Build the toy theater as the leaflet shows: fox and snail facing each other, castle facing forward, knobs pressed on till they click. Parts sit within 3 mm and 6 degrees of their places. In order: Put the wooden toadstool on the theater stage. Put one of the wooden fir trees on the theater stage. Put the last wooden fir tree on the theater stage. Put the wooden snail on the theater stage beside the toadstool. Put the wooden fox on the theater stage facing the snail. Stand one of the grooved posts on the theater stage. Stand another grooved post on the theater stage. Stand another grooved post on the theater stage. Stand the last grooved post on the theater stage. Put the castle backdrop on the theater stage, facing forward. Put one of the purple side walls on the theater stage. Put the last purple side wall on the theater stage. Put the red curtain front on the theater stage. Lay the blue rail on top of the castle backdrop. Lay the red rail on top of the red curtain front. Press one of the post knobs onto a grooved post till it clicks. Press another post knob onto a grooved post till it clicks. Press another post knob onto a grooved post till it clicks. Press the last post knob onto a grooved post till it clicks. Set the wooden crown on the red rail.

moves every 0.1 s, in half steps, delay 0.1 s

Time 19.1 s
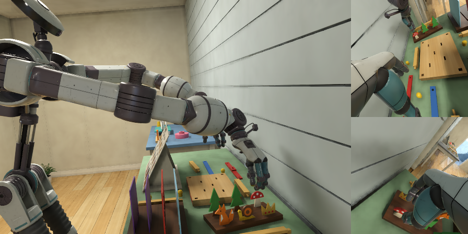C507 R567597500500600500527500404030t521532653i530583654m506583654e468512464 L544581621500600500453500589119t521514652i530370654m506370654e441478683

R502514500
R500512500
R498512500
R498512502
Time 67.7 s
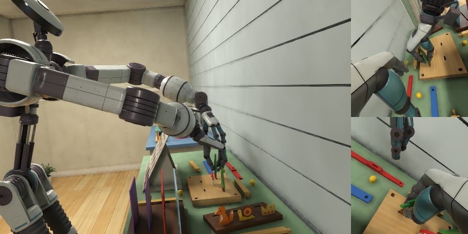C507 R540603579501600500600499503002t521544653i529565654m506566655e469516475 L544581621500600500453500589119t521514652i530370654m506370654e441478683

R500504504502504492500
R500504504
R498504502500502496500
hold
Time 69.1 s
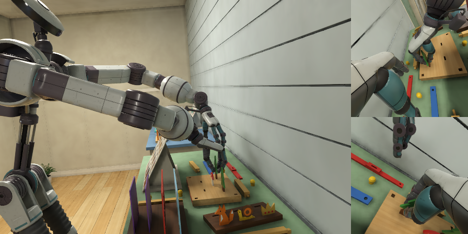C507 R541605579506600501600494502002t521544653i529565654m506566655e469518475 L544581621500600500453500589119t521514652i530370654m506370654e441478683

R500510502
R500508500
R500510500i500493498m501496498
R500508500
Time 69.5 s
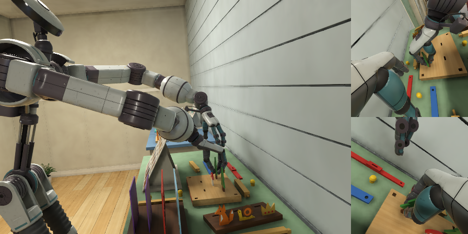C507 R541607579506600501600494502001t521544653i529565654m506566655e469519476 L544581621500600500453500589119t521514652i530370654m506370654e441478683

R498508500
R500500500
hold
hold
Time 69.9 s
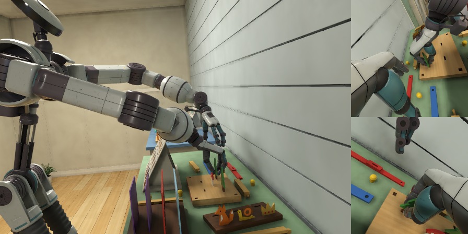C507 R541608579507600501600493502001t521544653i530565655m506566654e468519476 L544581621500600500453500589119t521514652i530370654m506370654e441478683

hold
hold
hold
Rt501509497i500494497m500497498
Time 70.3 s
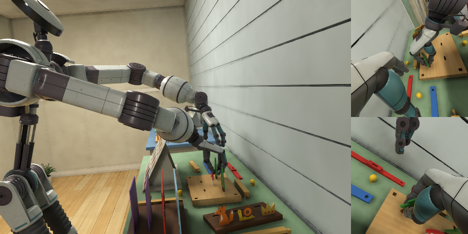C507 R541608579506600501600494502001t521544653i530565655m506566654e468519476 L544581621500600500453500589119t521514652i530370654m506370654e441478683

Rt500503499i500498499m500499499
Rt500499500i500501500m500501500
hold
Rt500499500i500501500m500501500
Rt500499500i500501500m500501500
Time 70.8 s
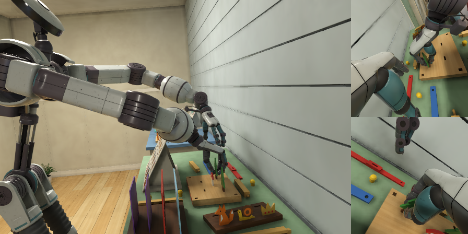C507 R541608579506600501600493502005t521542653i530567655m506568655e468519476 L544581621500600500453500589119t521514652i530370654m506370654e441478684

Rt500497500i500503500m500503500
Rt500494500i500507500m500508500
Rt500491500i500512500m500511500
Rt500490500i500514500m500512500
Rt500494500
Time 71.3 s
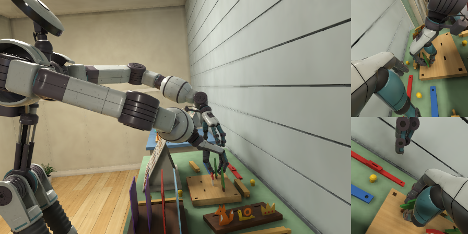C507 R541608579506600501600493502018t521536653i530574655m506575654e468519476 L544581621500600500453500589119t521514652i530370654m506370654e441478684

Rt500498500i500505500
Rt500501500i500501500
Rt500502500
hold
R500492500
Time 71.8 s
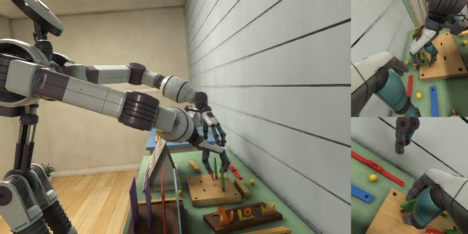C507 R541608579506600501600493502031t521532653i530584655m506583655e468519476 L544581621500600500453500589119t521514652i530370654m506370654e441478683

R500480500
R500462502
R500450504
R498434504e510464488
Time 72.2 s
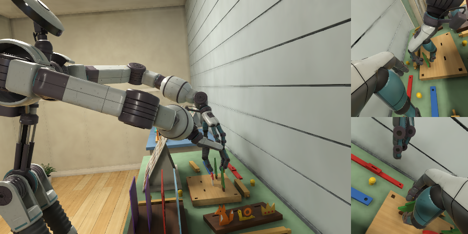C507 R541603580507600501600493502030t521533653i530583655m506583655e469518475 L544581621500600500453500589119t521514652i530370654m506370654e441478684

R498422498
R498412492500496500500e509448476
R498414484500492500500
R499434458498482502500
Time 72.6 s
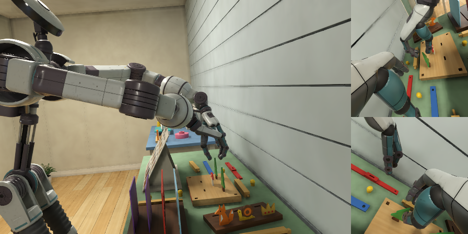C507 R540587579507600501600493504030t521533653i530583655m506583655e470510471 L544581621500600500453500589119t521514652i530370654m506370654e441478684

R500466430498472504500e486464416
R506486410498466504500
R508492406498464504500e471468401
R504496406498464504500
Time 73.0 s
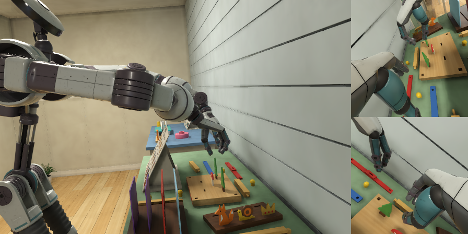C507 R541580565506600501597494523030t521533653i530583655m506583655e468502457 L544581621500600500453500589119t521514652i530370654m506370654e441478683

R502496406500462504500e464468409
R500498408500462504500
R502498412500462504500
R502502412500464504500e468466439
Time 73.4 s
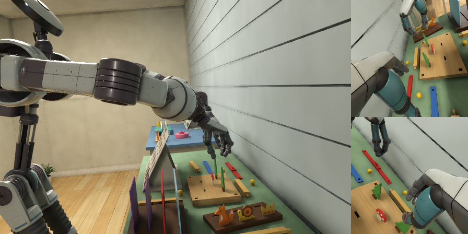C507 R541579547504600501588497547030t521533653i530583655m506583655e461496439 L544581621500600500453500589119t521514652i530370654m506370654e441478684

R506502410498464504500
R508500412498464504500
R508502418500462504500
R510504424500462502500
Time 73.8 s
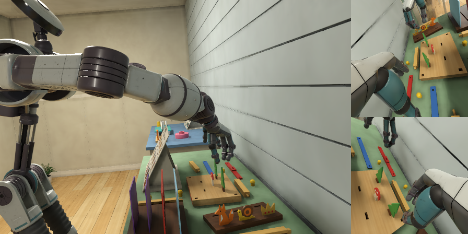C507 R541579530501600500574499568030t521533653i530583655m506583655e455490428 L544581621500600500453500589119t521514652i530370654m506370654e441478683

R510508426500464502500
R510512434500464502500
R512514436500464502500
R514514440500462502500e492530496
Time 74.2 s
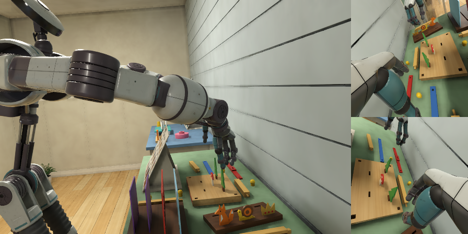C507 R543581516501600500554499584030t521533653i530583655m506583655e450492421 L544581621500600500453500589119t521514652i530370654m506370654e441478683

R514514438500464502500
R512512440500464500500
R510516440498464500500
R512514440498462500500
